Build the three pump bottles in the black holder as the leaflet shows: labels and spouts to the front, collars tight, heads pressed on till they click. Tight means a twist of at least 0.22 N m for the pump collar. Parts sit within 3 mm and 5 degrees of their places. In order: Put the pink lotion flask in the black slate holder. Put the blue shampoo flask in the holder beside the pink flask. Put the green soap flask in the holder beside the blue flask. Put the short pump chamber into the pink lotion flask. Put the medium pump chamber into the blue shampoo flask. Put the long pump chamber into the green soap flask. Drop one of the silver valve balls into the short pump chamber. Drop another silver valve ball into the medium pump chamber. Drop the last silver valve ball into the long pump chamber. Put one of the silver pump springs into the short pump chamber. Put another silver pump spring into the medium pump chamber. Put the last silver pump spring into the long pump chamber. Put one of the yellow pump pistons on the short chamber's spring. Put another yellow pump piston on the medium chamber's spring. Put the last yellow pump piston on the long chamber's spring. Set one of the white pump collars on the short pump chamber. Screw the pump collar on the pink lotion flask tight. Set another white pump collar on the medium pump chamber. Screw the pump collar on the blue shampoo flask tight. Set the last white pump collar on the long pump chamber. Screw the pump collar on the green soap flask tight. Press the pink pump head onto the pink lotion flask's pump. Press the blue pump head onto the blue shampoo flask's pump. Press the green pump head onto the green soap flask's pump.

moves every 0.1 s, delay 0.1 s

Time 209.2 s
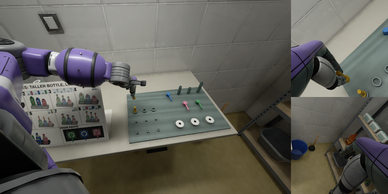C546 R636538242500600500561500580096t515488623i521606624m504606625r487607622e606529161 L482604358500600500493500400000t515463624i516442625m507456564r489458558e409536315 E537546

L461464510500490500500
L461464509500490500500
L461464510500490501500
L459468510500489501500
L455473510500488500500e485502480
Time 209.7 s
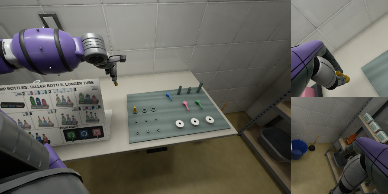C546 R636538242500600500561500580096t515488623i521606624m504606625r487607622e606529161 L461584364501600501512501401000t515463624i516442625m507456564r489458558e397532302 E537546

L452483510500488500500e487504479
L450494510500487500500e488503480
L448502510500487501500e488502479
L449506509501487501500e490501481
L447508509501487501500e493501485
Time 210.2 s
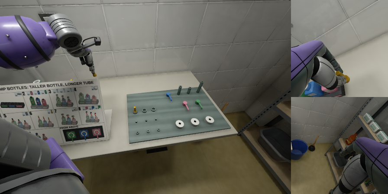C546 R636538242500600500561500580096t515488623i521606624m504606625r487607622e606529161 L434577369501600501535501406000t515463624i516442625m507456564r489458558e390532291 E537546

L448508508501487500500e495501488
L447509507500487500500e495501488
L448509507500487500500e496501490
L448509507501487501500e498501495
L448510506501487501500
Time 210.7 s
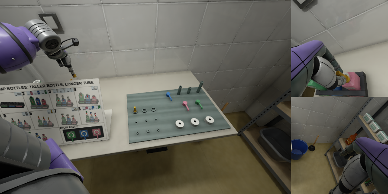C546 R636538242500600500561500580096t515488623i521606624m504606625r487607622e606529161 L405581374501600501557501418000t515463624i516442625m507456564r489458558e387533283 E537546

L449511505501489500500
L450512504501491500500
L457511503500494501500
L468509503500496501500
L483505502
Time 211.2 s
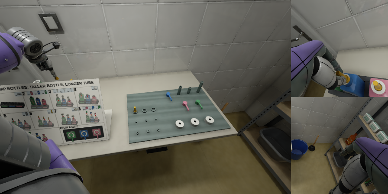C546 R636538242500600500560500580096t515488623i521606624m504606625r487607622e606529161 L378587376500600502571501430000t515463624i516442625m507456564r489458558e386533283 E537546

hold
hold
L500500500
L500501500
L500508500501500500500
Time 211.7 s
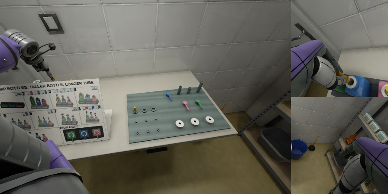C546 R636538242500600500561500580096t515488623i521606624m504606625r487607622e606529161 L374589377500600502573502431000t515463624i516442625m507456564r489458558e386533283 E537546

L501516500e500505500
L500516500
L500512501
L500509500
L500508500
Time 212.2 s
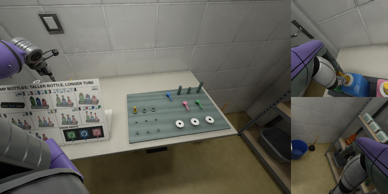C546 R636538242500600500560500580096t515488623i521606624m504606625r487607622e606529161 L374595377499600503572502431000t515463624i516442625m507456564r489458558e387534284 E537546

hold
hold
hold
hold
Lt500497499i500503499
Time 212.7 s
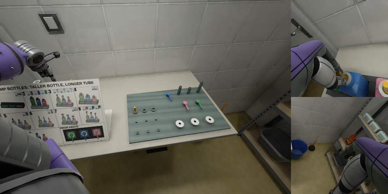C546 R636538242500600500561500580096t515488623i521606624m504606625r487607622e606529161 L374597377499600503572502431000t515463624i516442625m507456564r489458558e387534284 E537546

L500499500t500499500i500501500
L500498500t500501500i500499500
L500496500t500502500i500498500
L500490500t500502500i500498500
L500486500t500503500i499497500
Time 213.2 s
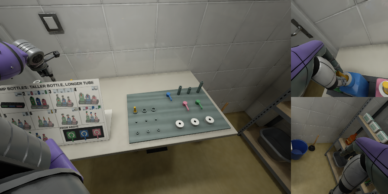C546 R636538242500600500561500580096t515488623i521606624m504606625r487607622e606529161 L374597377499600503573502431001t515465624i516440625m507456564r489458558e387534284 E537546

L500490500t500505500i499497500m500501503r500501503
Lm500503504r500501505
L500500500500500501500t500503500i500498500m500500506r500501505
Lm500499505r501501505
Lm500499503
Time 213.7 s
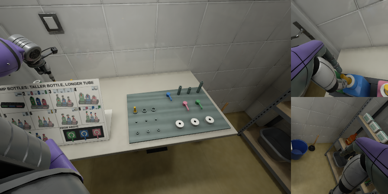C546 R636538242500600500561500580096t515488623i521606624m504606625r487607622e606529161 L374592377499600503573503431007t515470624i515436625m507458567r489459561e386534283 E537546

L502498499m499500502
L510488498500502500500m499500502r500500501
L520479496500506500500m500500502
L535479493500510499500m500500502
L545485490499512499500m500499502e497501491
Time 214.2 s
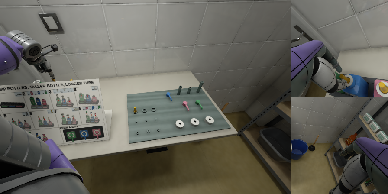C546 R636538242500600500561500580096t515488623i521606624m504606625r487607622e606529161 L378587376499600503570503428009t515470624i515435625m506457573r490459566e386533281 E537546

L550486489499514500500e498502493
L549484489499514500500e499501496
L550484489499514500500
L550483490499514499500
L550482490499514499500
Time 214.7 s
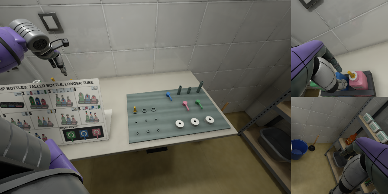C546 R636538242500600500561500580096t515488623i521606624m504606625r487607622e606529161 L401579370499600503552503415010t515471624i515435625m506456574r490459566e385533278 E537546

L549482490499513499500
L551482489499514500500e504501513
L550483489499514500500e505502515
L549484490499514500500e508500520
L550488489499514500500
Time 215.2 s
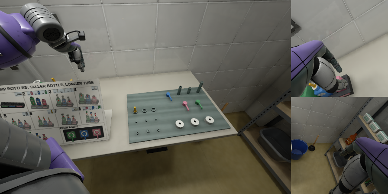C546 R636538242500600500561500580096t515488623i521606624m504606625r487607622e606529161 L432569364500600502525502403010t515471624i515435625m506456575r490459566e387532284 E537546

L550497490500514499500
L548511489499513499500
L542525491499512500500
L535536493499510500500
L531542493500509499500
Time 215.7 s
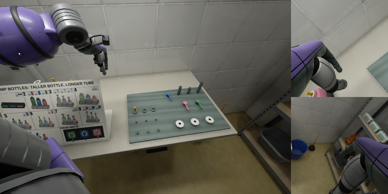C546 R636539243500600500561500580096t515488623i521606624m504606625r487607622e606530161 L458572358500600501500501400010t515471624i515435625m506456575r490459566e392531296 E537546

L530544493500508499500
L528544494500508500500
L528545494500508500500
L527545494500507499500
L527544494500507500500
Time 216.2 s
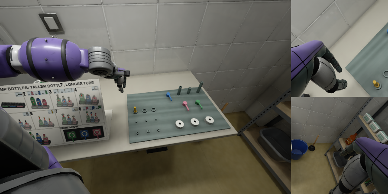C546 R636538243500600500561500580096t515488623i521606624m504606625r487607622e606530161 L475595355500600500484500401010t515471624i515435625m506456575r490459566e400533306 E537546

L523536495500507500500
L518528496500505499500
L510516497500503499500
L503505499500501500500
hold
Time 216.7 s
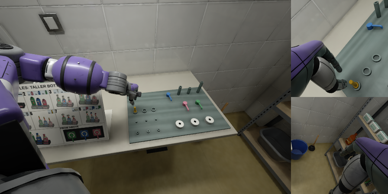C546 R636538243500600500561500580096t515488623i521606624m504606625r487607622e606530161 L486613352500600500474500403010t515471624i515435625m506456575r490459566e409538314 E537546

hold
hold
hold
L500499500
hold
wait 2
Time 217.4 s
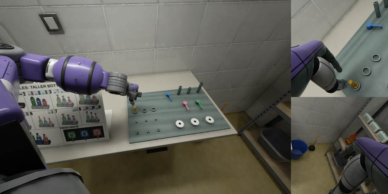C546 R636538243500600500561500580096t515488623i521606624m504606625r487607622e606530161 L486613352500600500474500403010t515471624i515435625m506456575r490459566e409538315 E537546

L499509500
L499518500
L500522500
L501522500
L500520500
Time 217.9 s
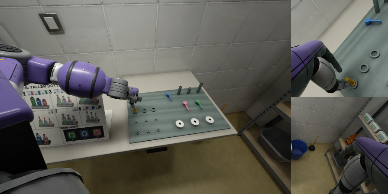C546 R636538242500600500561500580096t515488623i521606624m504606625r487607622e606529161 L485620352500600500474500403010t515471624i515435625m506456575r490459566e411540316 E537546

L500518500t500498500i500503500e507504505
L500516500t500495500i500505500e506503505
L500512500i500505500e505504503
L500507500t500496500i500505500
L500502500t500496500i501505500
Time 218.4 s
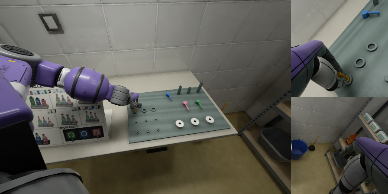C546 R636538242500600500560500580096t515488623i521606624m504606625r487607622e606530161 L485628352500600500474500403003t515466624i516440626m506456575r490459566e414542318 E537546

Lt500496500i501506500
Lt500498499i500503499
Lt501494498i501506497m500500498r500500498
Lt501493497i501506497m500500497r500500497
Lt501493498i501506498m500500497r500500497
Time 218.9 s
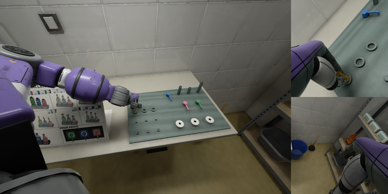C546 R636538242500600500561500580096t515488623i521606624m504606625r487607622e606529161 L485629352500600500474500403000t515464624i516444625m506456574r490459565e414542318 E537546

Lm500500497r500500497
L500499500m500500497r500500497
L500492500m500500497r500500497
L500485500m500500497r500500497
L500483500
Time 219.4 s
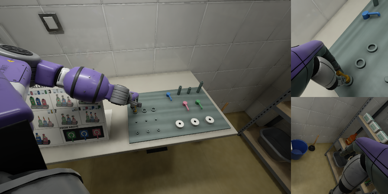C546 R636538242500600500561500580096t515488623i521606624m504606625r487607622e606529161 L485627352500600500474500403000t515463624i516445625m506456569r490459560e413542317 E537546

L500485500i501506498m500500497r500499498
L500491500
hold
hold
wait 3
L500501500
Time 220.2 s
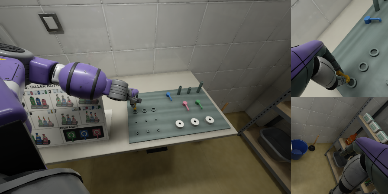C546 R636538242500600500561500580096t515488623i521606624m504606625r487607622e606529161 L485621352500600500474500403000t515463624i516445625m506456566r490458557e411540316 E537546

hold
hold
hold
L494484500501499500500
L487467502501497500500
L480457503500495500500
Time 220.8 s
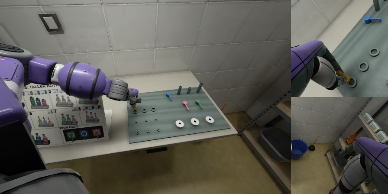C546 R636538242500600500561500580096t515488623i521606624m504606625r487607622e606529161 L485621352500600500474500403000t515463624i516445625m506456566r490458557e410539315 E537546

L476453504499494500500
L475451504500493500500
L475453504500493500500
L475451504500493500500
L475451504500494500500e486499481
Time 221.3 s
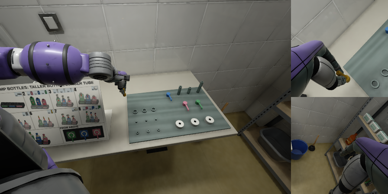C546 R636538242500600500561500580096t515488623i521606624m504606625r487607622e606529161 L472594354501600501486501401000t515463624i516445625m506456566r490458557e398532303 E537546

L474451504500494500500
L473452504499493501500
L470456505499492501500
L465461507500491500500
L456476508500489500500
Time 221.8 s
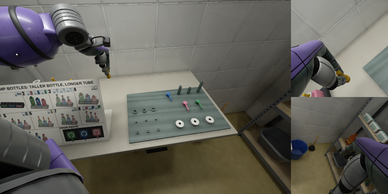C546 R636538242500600500561500580096t515488623i521606624m504606625r487607622e606529161 L457567356500600501499501400000t515463624i516445625m506456566r490458557e391531294 E537546

L449492508500487500500e489504477
L447504509500486500500e490507477
L447511509501486501500
L448513508501486501500
L448513508501486500500
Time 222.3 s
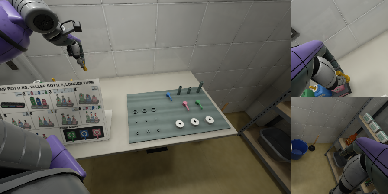C546 R636538242500600500561500580096t515488623i521606624m504606625r487607622e606529161 L433563360501600501520501402000t515463624i516445625m506456566r490458557e386533282 E537546

L448513508500486500500e496503486
L447514508500486501500e497504488
L448514509501487501500e498501491
L447514509501487500500t502494498m500500499r500499500e499501495
L449512508501486500500e499500497
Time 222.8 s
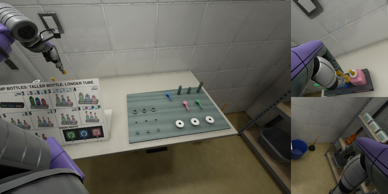C546 R636538242500600500560500580096t515488623i521606624m504606625r487607622e606529161 L401571365500600501547501412000t515463624i516445625m506456566r490458557e383534273 E537546

L448513508501486501500e500501500
L449513509501487501500e501500504
L448514509501486501500e502501508
L448513509501486501500e503500512
Re501502501 L450513508501487501500e504501516
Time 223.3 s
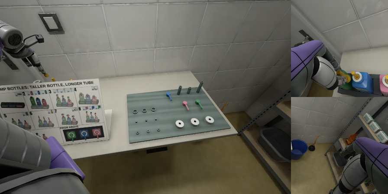C546 R636538242500600500560500580096t515488623i521606624m504606625r487607622e606529161 L372579370500600502568502427000t516463624i516445625m506456565r490457557e384535275 E537546

L458511508500489501500e506502517
L469508506500492501500
L482503504501495500500
hold
hold
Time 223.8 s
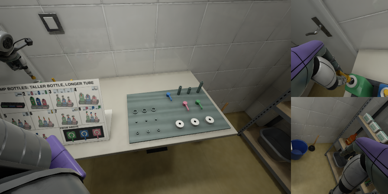C546 R636538242500600500560500580096t515488623i521606624m504606625r487607622e606530161 L352584373499600502580502441000t516463624i516445625m506456565r490457557e386535283 E537546

hold
L500500501500500501500
hold
L501505500t500494498
L501513500500500501500
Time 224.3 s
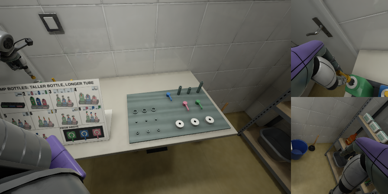C546 R636538242500600500561500580096t515488623i521606624m504606625r487607622e606530162 L352584373498600502580503441000t516463624i516445625m506456565r490457557e386535283 E537546

L500517500500500502500
L500515500
L500511500
L501509500
L501506500
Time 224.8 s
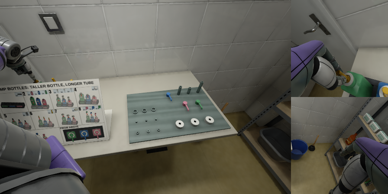C546 R636538242500600500561500580096t515488623i521606624m504606625r487607622e606530161 L352590373496600502580504441000t516463624i516445625m506456565r490457557e386536283 E537546

L500502500
hold
hold
hold
hold
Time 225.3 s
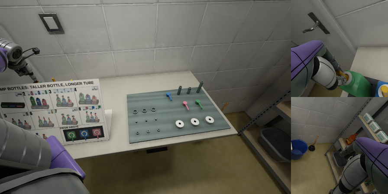C546 R636538242500600500561500580096t515488623i521606624m504606625r487607622e606530162 L352592373497600502580504441000t516463624i516445625m506456565r490457557e386536283 E537546

hold
Lt500497499i501503499
L500499500t499500500i500501500
L500498500t500501500i500499500
L500496500t500502500i499498500
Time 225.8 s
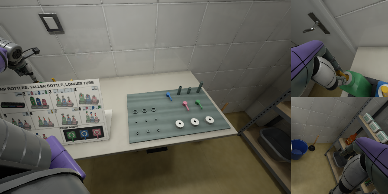C546 R636538242500600500561500580096t515488623i521606624m504606625r487607622e606530162 L352592373497600502580504441000t516463624i517444625m506456565r490457557e386536283 E537546

L500490500t501502500i500498500
L500486500t501502500i500497500
L500490500t500505500i499494500m500501503r500501503
Lm500502504r500501505
Li499496500m500503505r500502506
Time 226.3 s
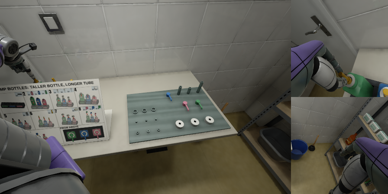C546 R636538242500600500561500580096t515488623i521606624m504606625r487607622e606530162 L352588373497600502580504441003t516466624i516441625m506456565r490458557e386535283 E537546

Lm500500505r500501505
hold
Lm500498503r500500502
Lt499501501m500500502
L500497500m500500502
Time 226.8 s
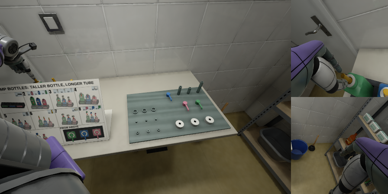C546 R636538242500600500561500580096t515488623i521606624m504606625r487607622e606530162 L352587373497600502580504441009t516470624i515435625m507457573r490460565e386535283 E537546

L500492500
L500488500
L500488500
L500491500
hold
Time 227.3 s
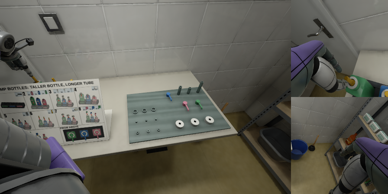C546 R636538242500600500561500580096t515488623i521606624m504606625r487607622e606530162 L352583373497600502580504441010t515471625i515435625m507457574r490460566e386534283 E537546

hold
L500500500
hold
Lt500501500i500498501
Lt500508501i500489502m499499510
Lt500522502i502476502m498488532
Lt500533499i505468499m498461546
Lt500532497i505472497m499448538
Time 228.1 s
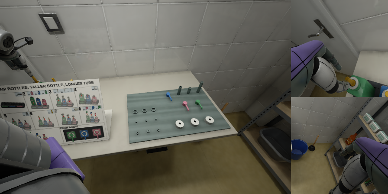C546 R636538242500600500561500580096t515488623i521606624m504606625r487607622e606530162 L352582373497600502580504441026t515480626i515423628m506456588r490460566e386534282 E537546

Li507483496m502452517
Li504493498m502472503
Lm501487499
hold
hold
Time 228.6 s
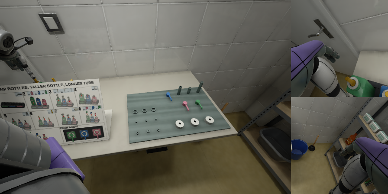C546 R636538242500600500561500580096t515488623i521606624m504606625r487607622e606530162 L352582373497600502580504441096t515512623i523394624m506396626r490460566e386534282 E537546

hold
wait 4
L517501504500504500500
L534504507500508500500t500493501i500507501m500503500e499502497
L546505508500511500500t500487501i500512501m500509500e499503497
L552506509500513499500t500485501i500515501m500513500e500501499
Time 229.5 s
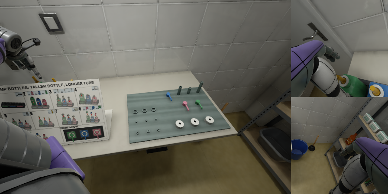C546 R636538243500600500561500580096t515488623i521606624m504606625r487607622e606530162 L362583375497600503575504435095t515508624i523399625m506395625r490460566e386535282 E537546

L554507508499513499500t500487500i501513500m500512500e501500502
L553506507499513499500t500494500i501511500m500512500e502500505
L554506507500513499500t500493500i500505500m500511500e503500508
L555508506499513500500i500503500m500505500e504501510
L555506505500512499500t500498500m501500500e505500512
